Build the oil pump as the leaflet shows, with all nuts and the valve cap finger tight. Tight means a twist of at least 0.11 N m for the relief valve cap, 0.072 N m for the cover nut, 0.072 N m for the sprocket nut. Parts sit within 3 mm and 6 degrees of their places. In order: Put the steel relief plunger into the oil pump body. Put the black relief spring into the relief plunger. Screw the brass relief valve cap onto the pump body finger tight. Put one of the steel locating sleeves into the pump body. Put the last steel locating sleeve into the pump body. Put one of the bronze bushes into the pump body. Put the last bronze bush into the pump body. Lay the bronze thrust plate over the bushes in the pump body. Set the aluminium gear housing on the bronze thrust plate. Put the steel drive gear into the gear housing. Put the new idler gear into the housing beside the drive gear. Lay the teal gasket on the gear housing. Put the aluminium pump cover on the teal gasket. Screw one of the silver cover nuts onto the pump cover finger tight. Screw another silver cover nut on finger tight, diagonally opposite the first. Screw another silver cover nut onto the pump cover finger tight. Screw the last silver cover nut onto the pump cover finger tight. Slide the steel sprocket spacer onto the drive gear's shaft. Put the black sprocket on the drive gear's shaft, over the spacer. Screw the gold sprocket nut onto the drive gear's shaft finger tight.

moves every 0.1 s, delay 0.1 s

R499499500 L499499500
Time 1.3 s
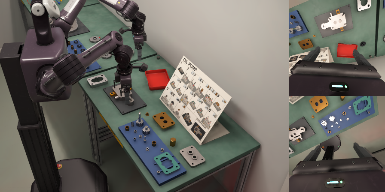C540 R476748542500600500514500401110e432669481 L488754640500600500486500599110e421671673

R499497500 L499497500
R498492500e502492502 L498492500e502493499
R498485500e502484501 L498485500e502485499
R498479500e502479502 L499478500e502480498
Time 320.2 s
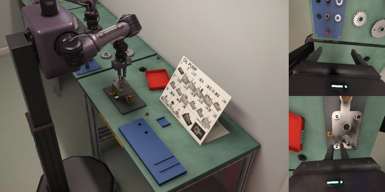C540 R464801648501600500433500425021e480685591 L418780705500600500587500550098e348689712

R499499499500460501479
R500499499500477500500e500499501
hold
R500500498500499500500
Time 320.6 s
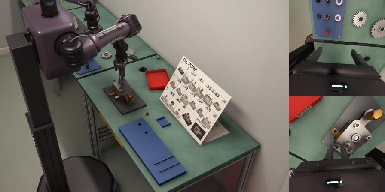C540 R464801648500600500476500403021e480685591 L418780705500600500587500550098e348689712

R500499498
hold
hold
hold
R500499498500525500500
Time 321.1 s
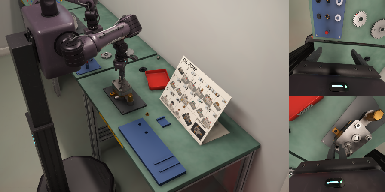C540 R464801648500600500477500403012e480685591 L418780705500600500587500550098e348689712

R500499498500550500500
R500499498500558500500
R500499498500558500500
R499499498501558500500
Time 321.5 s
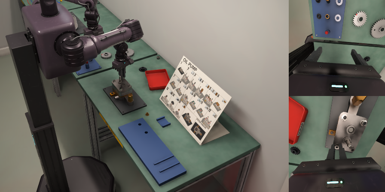C540 R464801648500600500419500442012e483694587 L418780705500600500587500550098e348689712

R499499498500558500500
R499499498500558500500
R499499498500558500500
R499499498500558500500
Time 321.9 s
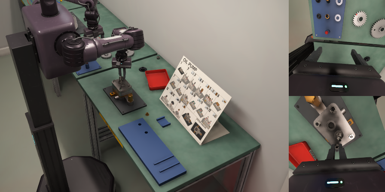C540 R464801648500600500404500527012e484702584 L418780705500600500587500550098e348689712

R498499498500558500500
R498499498500558500500e499506499
R498499498500558500500e499500501
R498499498500558500500e499500501
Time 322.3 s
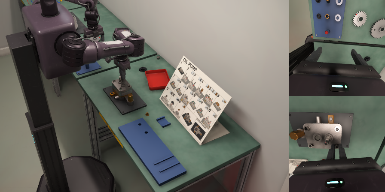C540 R464801648500600500451500587012e485706582 L418780705500600500587500550098e348689712

R498499498500559500500e499499501
R498499499500559500500e498502502
R498499499500558500500e498501502
R498499499501558500500e499499502
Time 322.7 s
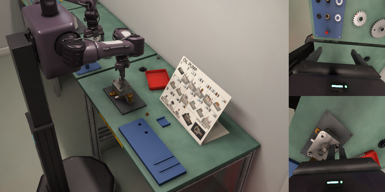C540 R464801648500600500538500593012e485706582 L418780705500600500587500550098e348689712

R498499499501558500500e499500502
R498499499500558500500e498500503
R498499499500558501500e499500501
R499499500501558500500e499500501
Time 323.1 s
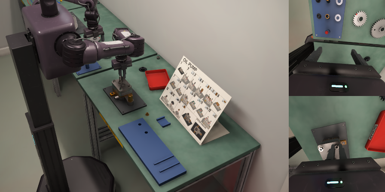C540 R464801648501600499596500528012e484706582 L418780705500600500587500550098e348689712

R499499500501557500500e499500502
R499499500501551500500e499500501
R499499500501541500510
R499499499501523500509
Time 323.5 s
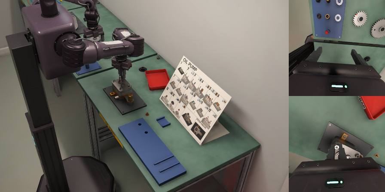C540 R464801648500600499581499441012e484707582 L418780705500600500587500550098e348689712

hold
R500499499500501500500
R500499499
hold
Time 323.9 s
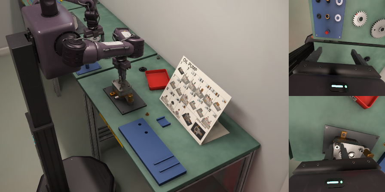C540 R464801648500600499572499431021e484708582 L418780705500600500587500550098e348689712

R500499498501496500500
R500500498501475500500
R500500498500453500500e499486507
R499499499500444500500
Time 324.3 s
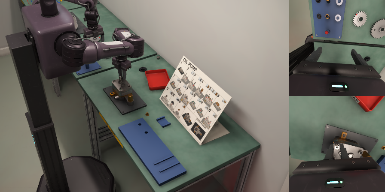C540 R464801648500600500588500452021e484705583 L418780705500600500587500550098e348689712

R499498499500442500500
R499499498500441500500e497482508
R500499498500442500500
R500499498500442500500
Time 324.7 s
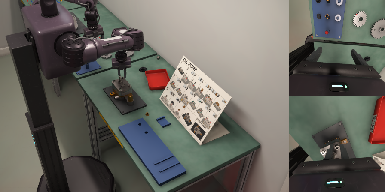C540 R464801648500600500592500538021e484697586 L418780705500600500587500550098e348689712

R500499498500442500500e494482509
R500499499500442500500
R500499499500441500500e491480511
R499499498501442500500
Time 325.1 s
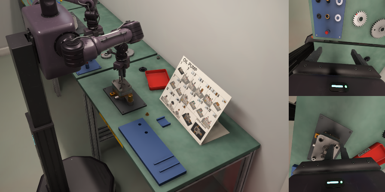C540 R464801648500600500528500596021e481688590 L418780705500600500587500550098e348689712

R499499498501442500500e494489506
R500499498500442500500e497499503
R500499499500442500500e498503502
R500499499500442500500e501502500
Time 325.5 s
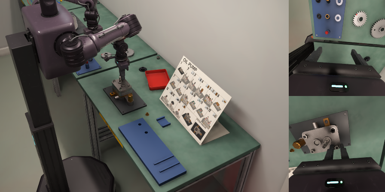C540 R464801648500600500442500582021e480685591 L418780705500600500587500550098e348690712

R499499499500441500500e501504500
R499500498500442500500
R499500498500442500500e497498503
R500498499501442500500e500501500
